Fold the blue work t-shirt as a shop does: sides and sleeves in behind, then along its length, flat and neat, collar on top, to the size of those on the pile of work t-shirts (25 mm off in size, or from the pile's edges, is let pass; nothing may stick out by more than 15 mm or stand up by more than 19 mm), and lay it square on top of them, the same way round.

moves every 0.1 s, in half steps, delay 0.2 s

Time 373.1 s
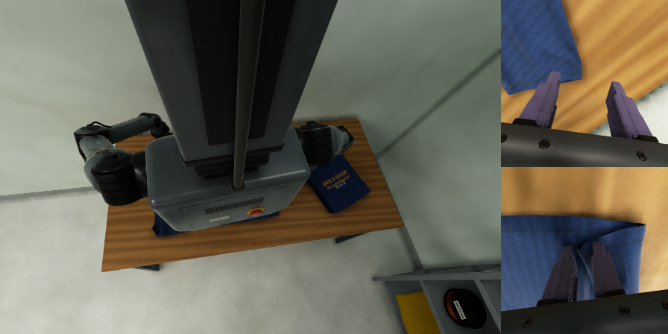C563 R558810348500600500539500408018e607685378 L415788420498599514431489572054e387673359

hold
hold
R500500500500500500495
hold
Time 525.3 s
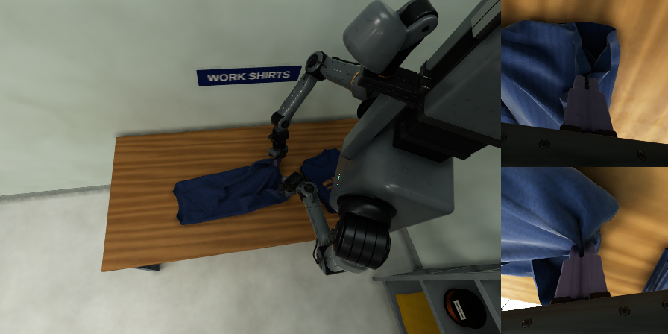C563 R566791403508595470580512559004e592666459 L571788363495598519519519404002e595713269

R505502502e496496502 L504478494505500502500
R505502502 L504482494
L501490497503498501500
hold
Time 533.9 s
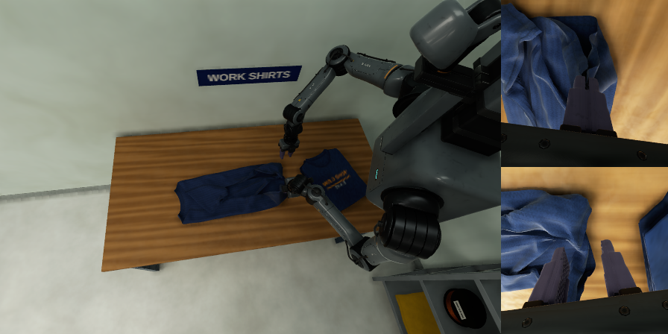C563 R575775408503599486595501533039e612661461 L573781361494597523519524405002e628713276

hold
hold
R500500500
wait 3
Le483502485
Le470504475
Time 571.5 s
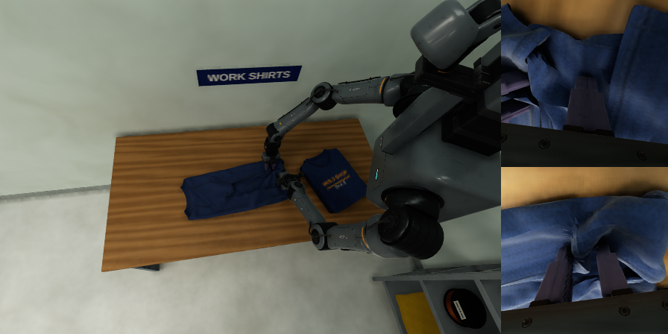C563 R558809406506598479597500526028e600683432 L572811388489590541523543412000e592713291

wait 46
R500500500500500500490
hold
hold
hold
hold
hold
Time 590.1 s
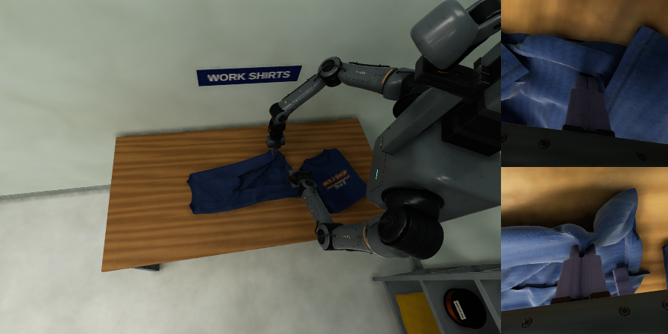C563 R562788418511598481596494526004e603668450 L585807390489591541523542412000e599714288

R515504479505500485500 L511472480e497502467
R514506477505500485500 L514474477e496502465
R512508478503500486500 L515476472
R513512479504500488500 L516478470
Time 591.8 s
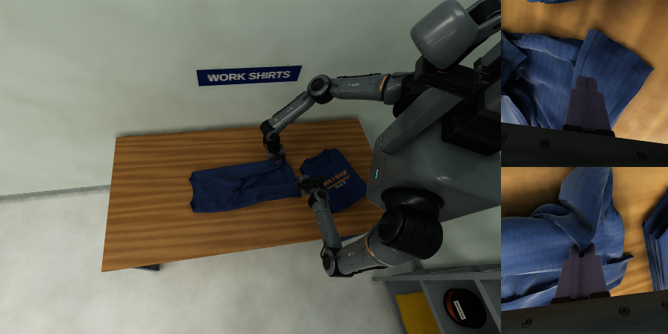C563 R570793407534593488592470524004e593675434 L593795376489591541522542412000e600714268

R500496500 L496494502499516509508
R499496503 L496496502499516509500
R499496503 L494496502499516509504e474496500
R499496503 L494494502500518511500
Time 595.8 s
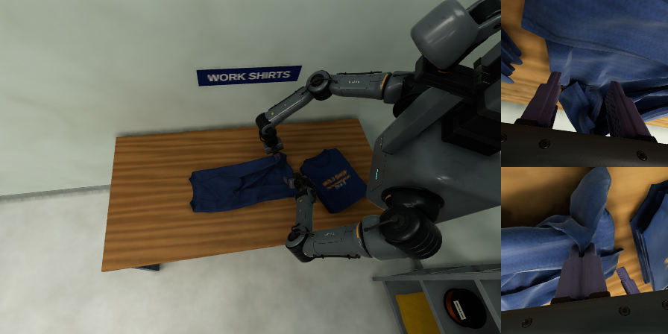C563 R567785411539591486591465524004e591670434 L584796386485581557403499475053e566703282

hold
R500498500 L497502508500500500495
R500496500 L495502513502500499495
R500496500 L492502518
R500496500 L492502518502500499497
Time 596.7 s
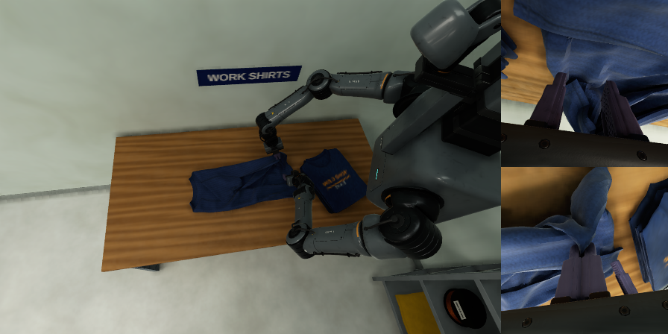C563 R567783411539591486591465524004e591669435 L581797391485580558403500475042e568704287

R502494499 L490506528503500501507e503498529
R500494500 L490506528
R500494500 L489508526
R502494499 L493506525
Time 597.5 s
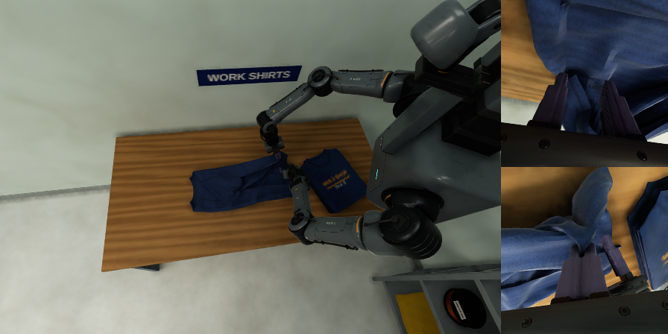C563 R567781410538592487591466524004e592668438 L577800403484579559403500475039e571704298

R502498499
L499502503
hold
L500500500
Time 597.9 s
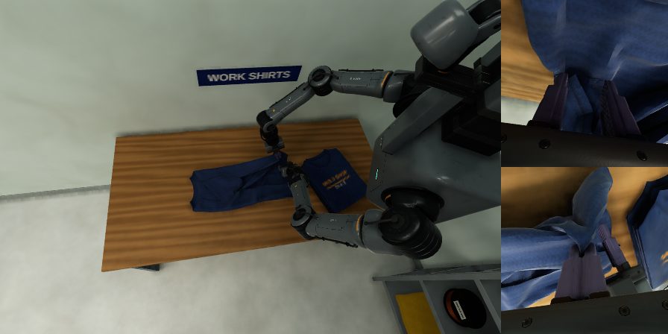C563 R567780411538592487591466524004e592667438 L576801405485579560403500475039e573704301

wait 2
L499500503
L499500507
L500500511
L501498513498500501500
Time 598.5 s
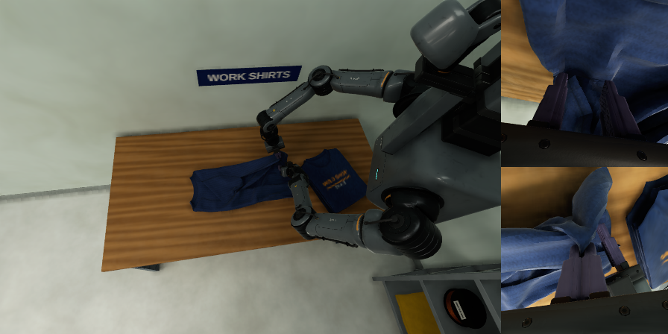C563 R567780410538592487591466524004e592668438 L576801406485579560403500475039e573704301

L500498511
L497500510
hold
hold
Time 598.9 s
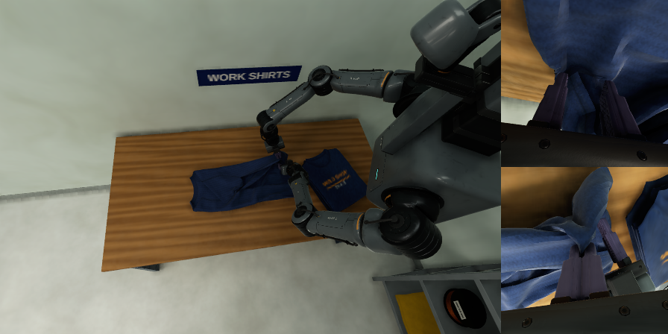C563 R567780411538592487591466524004e592668438 L576801408484579559403500475039e574703304

L502498499500500500492
hold
L500500500
hold
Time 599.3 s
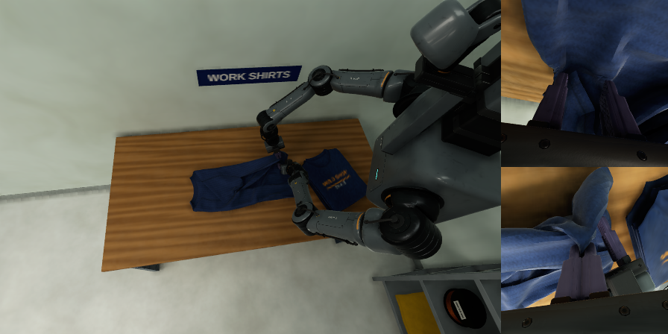C563 R567780410538592487591466524004e592668438 L576801408484579559403500475039e574703304

hold
L500500500500500500492
hold
hold
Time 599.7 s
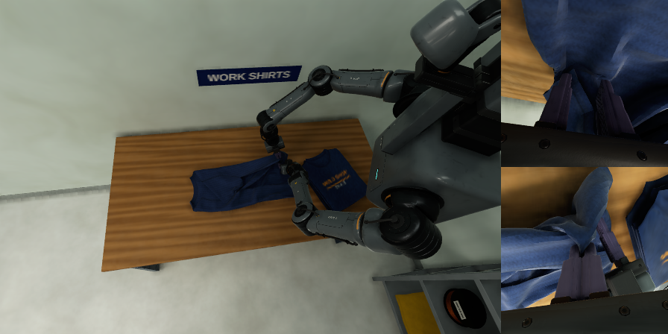C563 R567780411538592487591466524004e592668438 L576801408484579559403500475024e574703304

hold
L500500500500500500490
L500500500500500500490
L500500500500500500496
hold
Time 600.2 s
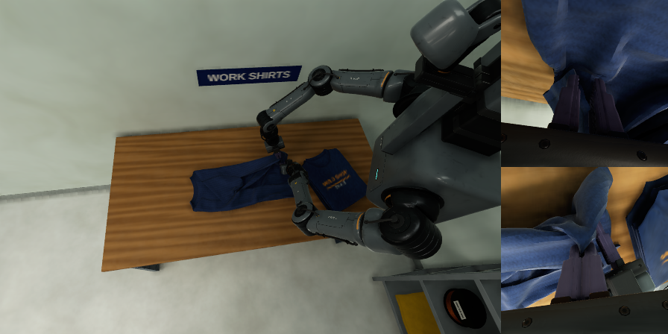C563 R567780411538592487591466524004e592668438 L576801408484579559403500475013e574703304

hold
hold
L500500500500500500495
hold
hold
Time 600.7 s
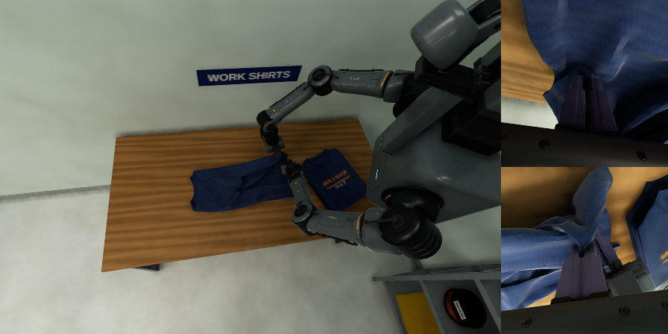C563 R567780411538592487591466524004e592668438 L576801408484579559403500475002e574703304

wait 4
R500500500500500500515
R500500500500500500507
hold
hold
hold
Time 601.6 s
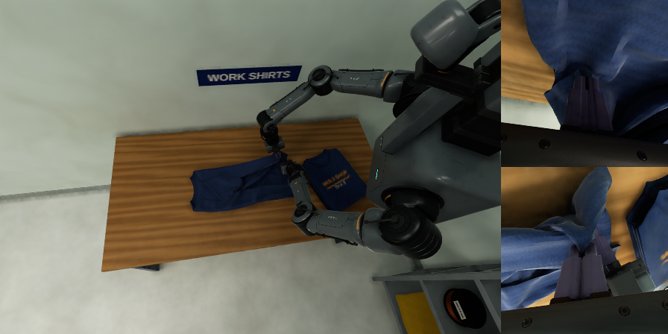C563 R567780411538592487591466524018e592668438 L576801408484579559403500475002e574703304

R500500500500500500511
hold
hold
hold
hold
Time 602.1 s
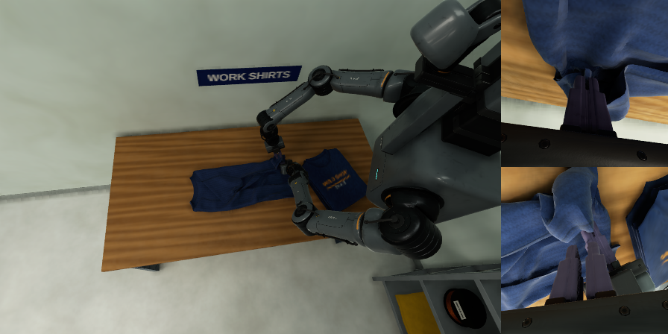C563 R567780411538592487591466524011e592668438 L576801408484579559403500475002e574703304

hold
hold
R500500500500500500510
hold
hold
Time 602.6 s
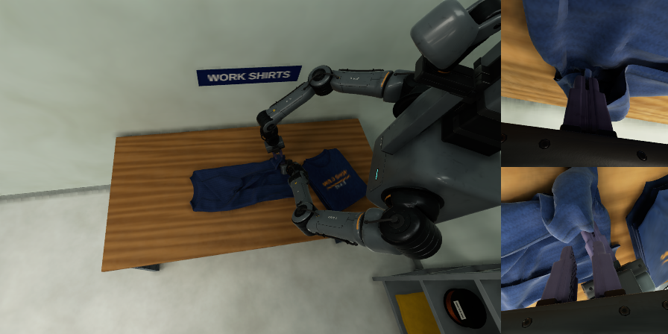C563 R567780411538592487591466524028e592668438 L576801408484579559403500475002e574703304

hold
R498498501
R494494500499500503500
R492490501498500505504
R491488504499500507500e503484518
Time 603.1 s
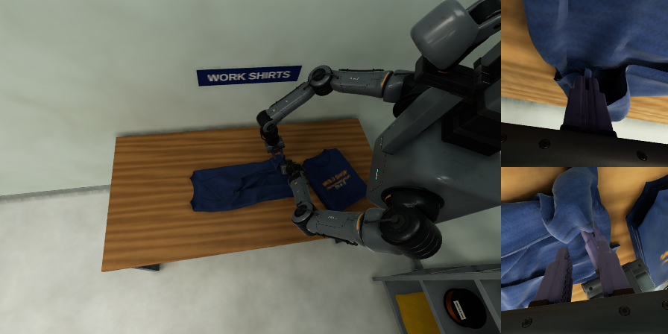C563 R567780411537592486591467524032e592667439 L576801408484579559403500475002e574703304

R492488506500500506500 L503498501500498496500
R489486505499500507500 L503496503503494490500
R491486504499500507500 L505494502502490484500
R490484508499500507500 L508492503502486480500
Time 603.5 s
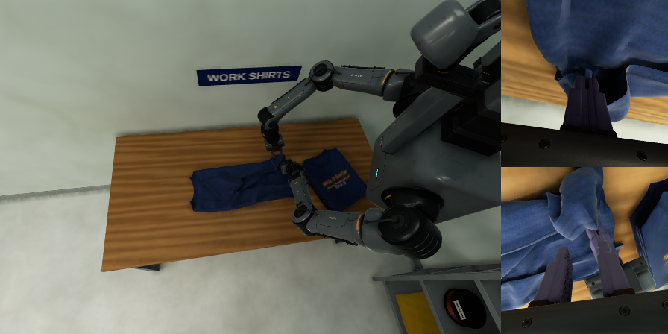C563 R564777411532593486593472524036e593664443 L576800409486579559404503473002e574704303

R490484506499498509500 L509492505502484478500
R492486507499500509500 L510492504504484477500
R493488509499500507503 L513490505505482474500
R493486509499500509500 L513490505503480471500e504504494
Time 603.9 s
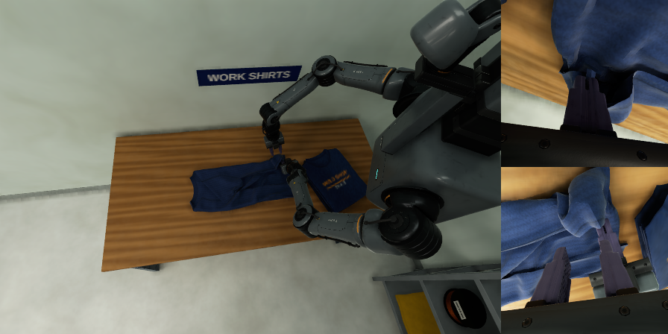C563 R562774413527595485594478525036e596661447 L578798410492580560410519462002e575705301

R493486509499500509500 L514488507503480471500e505502496
R495488513500500511500 L514488507503480471500
R496490512502498510503 L517490504500482470500
R498490512502500510500 L518490506496484469500
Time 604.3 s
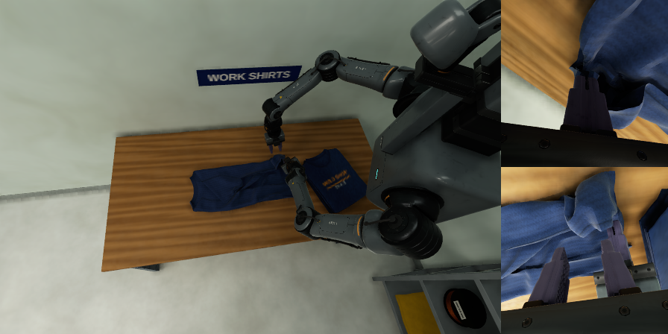C563 R561771415520597485596484525039e599659452 L581796411500579561423539450002e577706300

R496488512502500510500 L518490506495486467500
R500490515502500510500 L519492505496486469500
R499492513502500510503 L517492504495486472500
R501492513504500509500 L519492505495488472500
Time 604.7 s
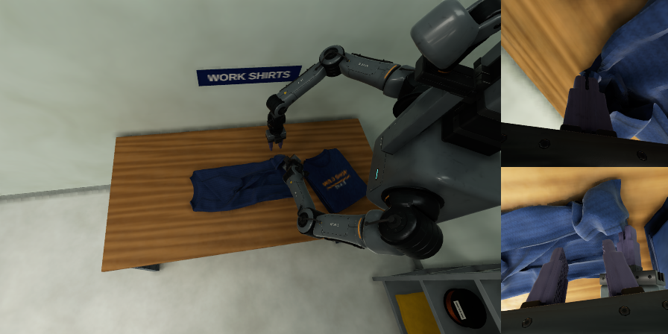C563 R560769418512598487596491525042e604657457 L585794412512579560441554440002e579706301

R499492513504500509500 L518492506496490474500
R500494511501498508500 L514494503495490476500
R502496510500498506500 L514494503495490478500
R502496510502500506500 L514494503497492482500
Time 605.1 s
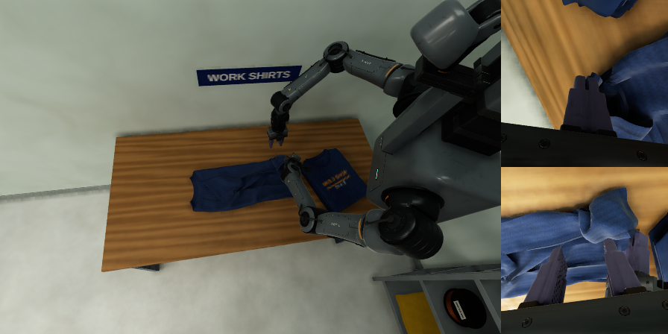C563 R560767421506599489597497526045e608655460 L589792413523578558458562434002e581706304

R500496506502500506505 L510496503497494488500
hold
R501500502 L500500500499500498500
hold
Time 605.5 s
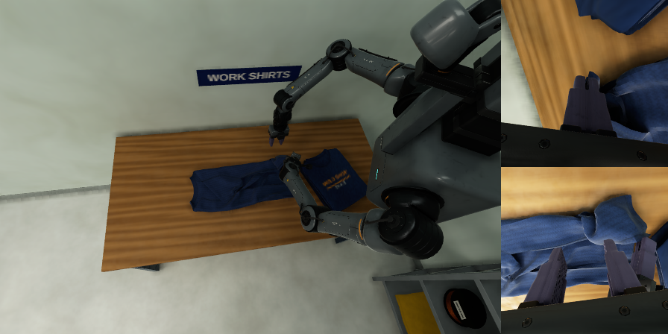C563 R561766422502599490597501526045e610654462 L591791414527577558467564431002e583706305

R500500500500500500497
hold
hold
R500500500500500500507
hold
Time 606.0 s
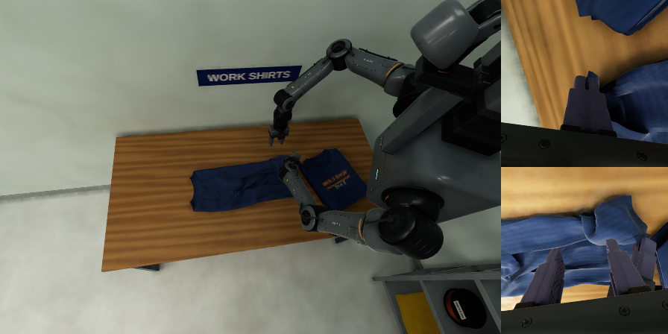C563 R561766422502599490597501526047e610654462 L591791413528577558467564431002e582706305

L501502493
L505506485
L506510478
L505510476
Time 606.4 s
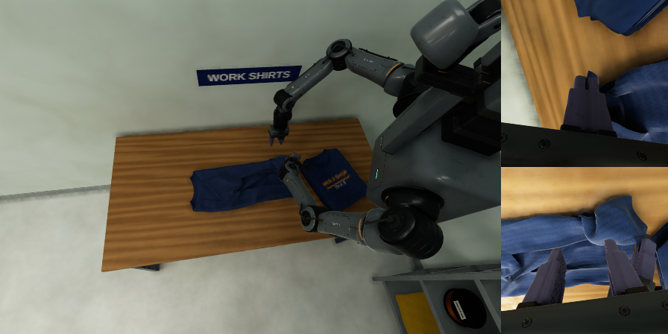C563 R561766422502599490597501526047e610654462 L591792412528577558467564431002e583707304

L505510476e496506474
L505512474
L505514476
L505518476500498500500
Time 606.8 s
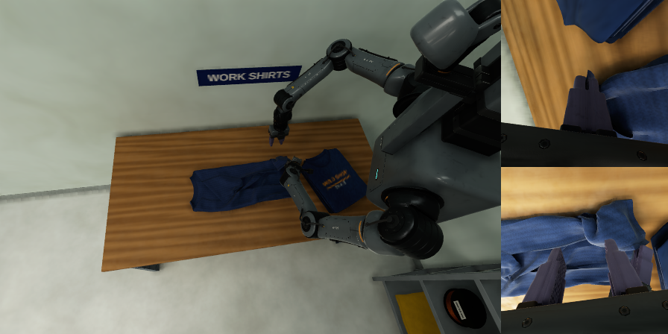C563 R561766422502599490597501526047e610654462 L593794407528577558467564431002e582709298

L506520478
L504520479498500501500
L502522480
L502522480498500501500
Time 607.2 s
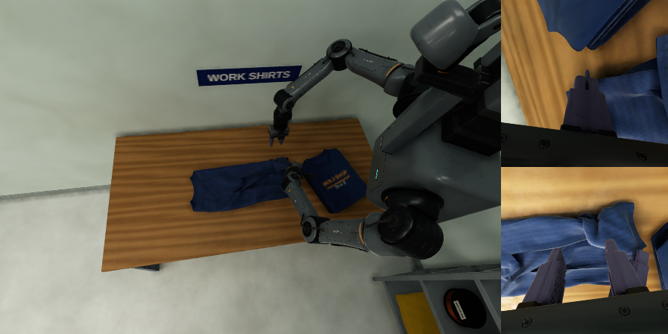C563 R561766422502599490597501526047e610654462 L594798402527577558467564430002e584710295

L504520483498500501500
L503520486498500501500
L503518490498500501500
L503514492
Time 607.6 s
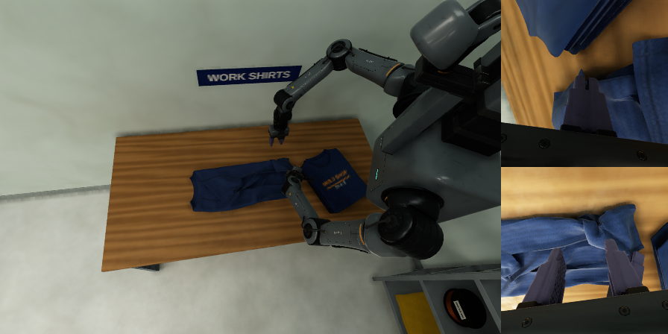C563 R561766422502599490597501526047e610654462 L595803398527578557467563429002e585710294

L500508496
hold
hold
L500500500
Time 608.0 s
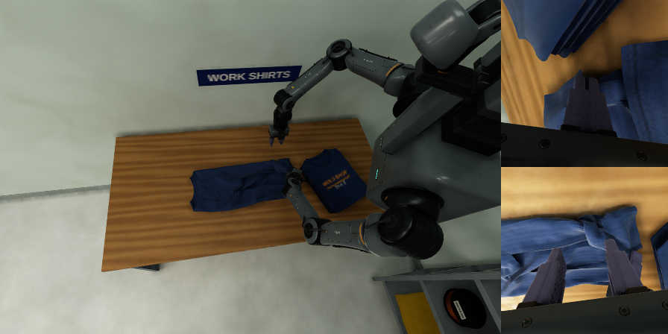C563 R561766422502599490597501526047e610654462 L595805397526578556467562429002e585710294

L500500500498500501514
L501506497498500501507
L503508497500500500517
L503506497
L500502500500500500509
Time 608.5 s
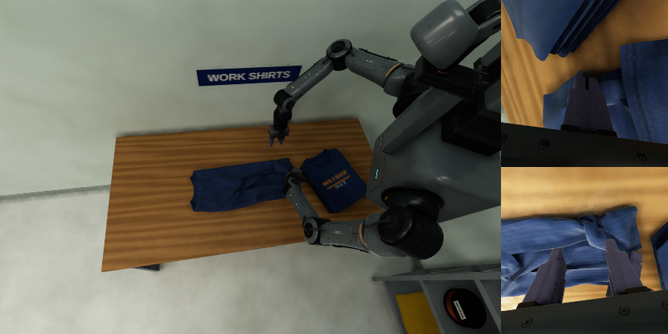C563 R561766422502599490597501526047e610654462 L595806396526579556466561429014e585710294

hold
L500500500
hold
L500498496
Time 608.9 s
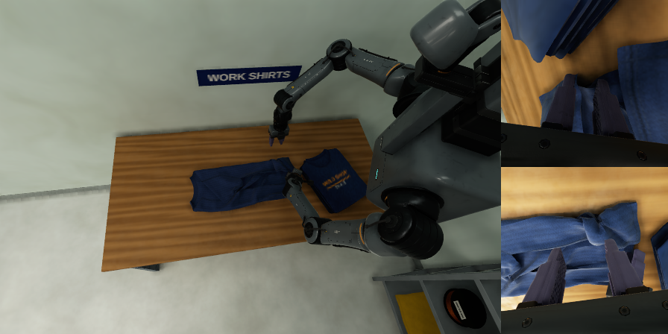C563 R561766422502599490597501526047e610654462 L595806396526579556466562429024e586710295

L499488487
L496478476
L495472467
R502502499500500500503 L495470466
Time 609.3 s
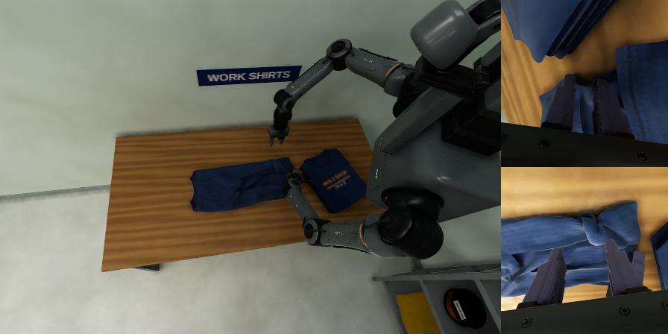C563 R561766422502599490597501526047e610654462 L595804394526579556466562429024e585711290

R507502501 L492470471499502503500
R513504501 L488472475499504507500e480494463
R516504502 L485472478499508513500
R519504503502500499494 L480474478499514520500
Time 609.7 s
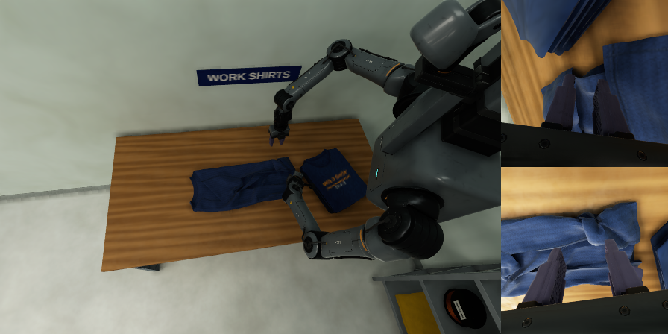C563 R562767422502599490597501526050e611655463 L593798387525580555465560429024e582711279

R523504504 L479474480498516522500
R525506503500500500493 L477474481496516523500
R526506505 L475476482497516525500
R526506505502500499500 L472478484497516525500
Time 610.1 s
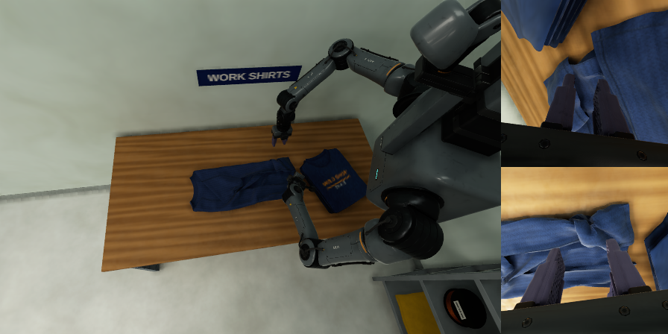C563 R566768423502600490597500526050e614655465 L589792382518584552449553432024e577709273

R528508504 L468482485495516526500
R529508503 L466484490495516526500
R530506505503500501500 L468488491493518525500
R530506505503500501497e516496508 L467492494490520523500
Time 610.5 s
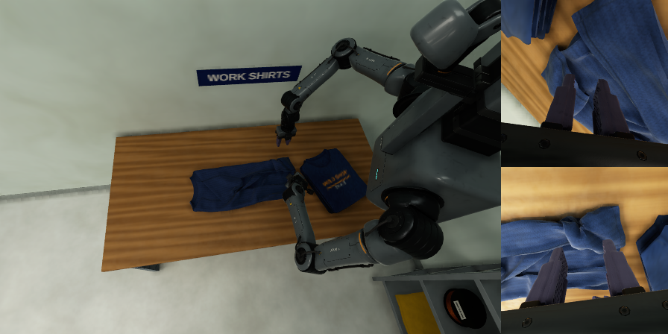C563 R572769424503600491597500526043e618655467 L582787379508588548432539438024e572706270

R529508503500500500507e516496508 L465494495487520521500
R530508505500502500500 L464494497485520521500
R532508504 L465494499485518521500
R530506505503500501505 L467496498486518519500
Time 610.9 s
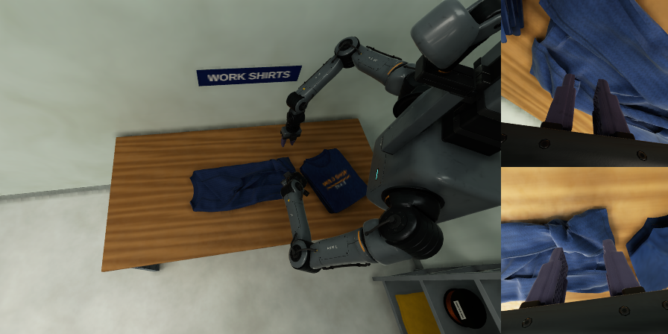C563 R579771425502600492597500525043e622655468 L575786377499592540418522447024e567703274

R528506504 L466496501486518519500
R528506504502500499500 L465496504486518519500
R527506502 L466496505487516516500e479486532
R523506504500500500507 L468498507489514515500
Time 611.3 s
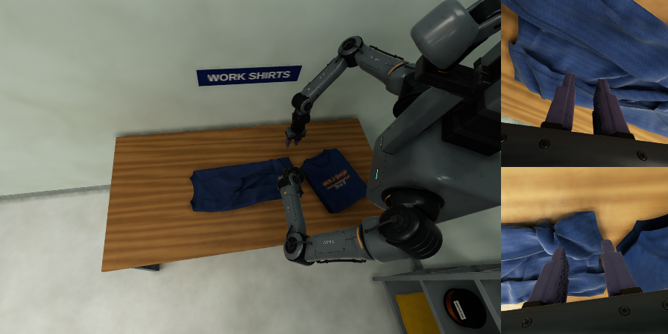C563 R585772426502600494597500525040e626655470 L567785377490595531409504458024e563701280

R521506504 L468498507489514515500
R523504504502500499500 L473498507488512513500
R520504501 L475498508490512513500
R513504501 L477500507494510511500
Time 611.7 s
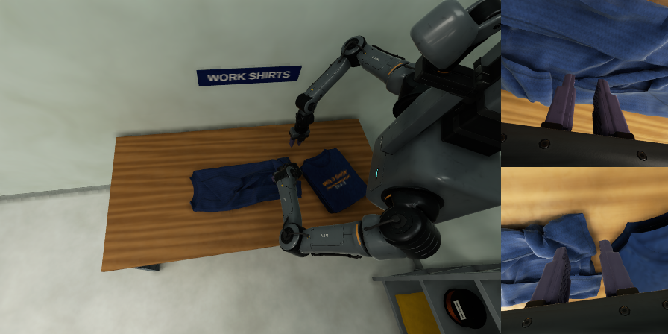C563 R591773427502600494597500525036e630656471 L560784379482595524406490469024e559698287

R509502501 L486500503496506506500
hold
R500500500
hold
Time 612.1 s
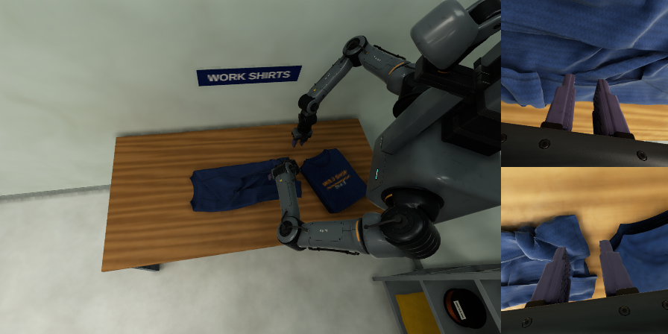C563 R593774427502600495597499525036e631656472 L556784380477595521405482475024e558697290

hold
hold
hold
L503500501
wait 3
B501501500
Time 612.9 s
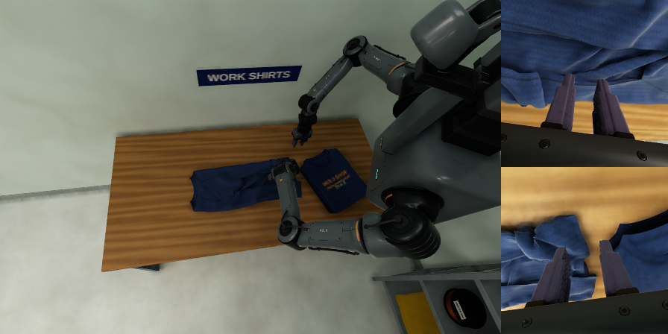C563 R593774427502600495597499525036e631656472 L557784380477595521405482475024e558697290

B507505499
R497500499 B518512497
B531521494
B540527493
B545531492
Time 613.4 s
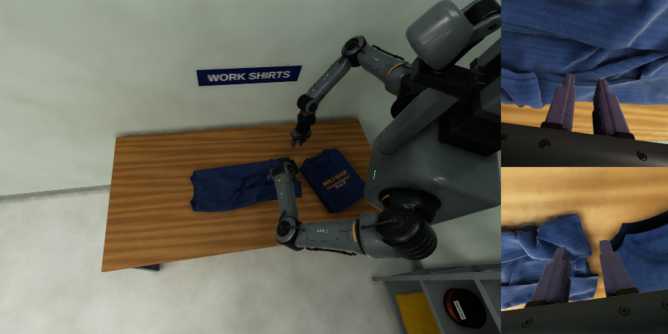C563 R588774426502600495597499525036e624656470 L552784379477595521405482476024e549697289

B546531492
B542528493
B533522494
B522515496
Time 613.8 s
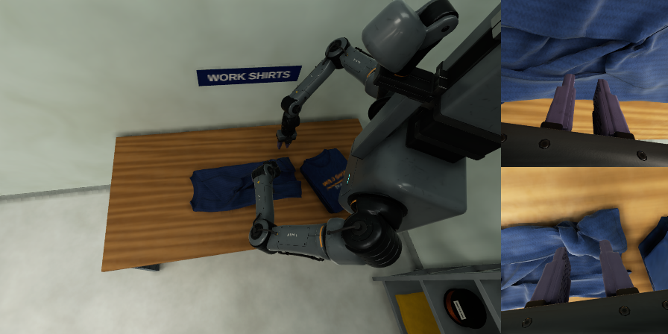C563 R566774422502600495598499522036e604656465 L529784376477595521404482478024e525697286

B509507498
hold
hold
hold
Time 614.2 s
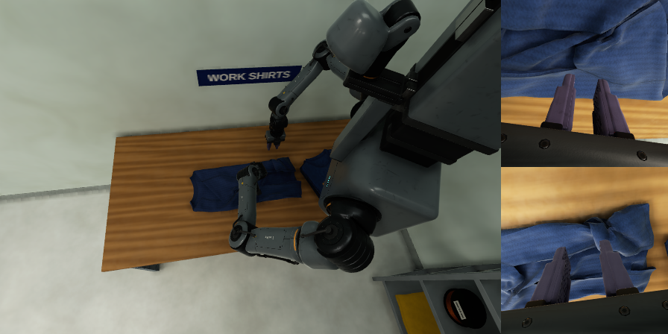C563 R557774420502600495598499521036e597656463 L519784375478595521404482479024e518697285

hold
hold
hold
R514502498500500500496 L491500504500500500503
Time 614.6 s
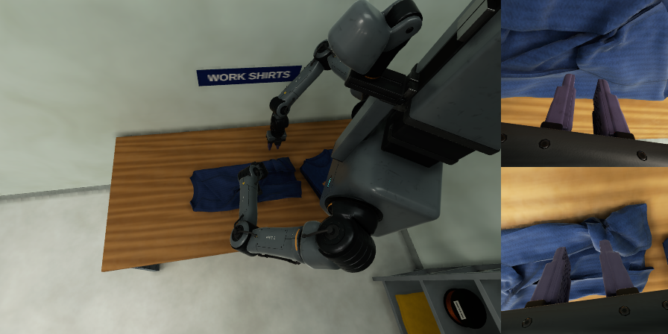C563 R558774420502600495598499521036e598656463 L520784375478595522404482479024e518697285

R528506495500500500493 L481502506499500503497
R538508493503498501500 L478504509
R541510494503498501490 L475506508499498503495
R543514493 L471506510500498504500
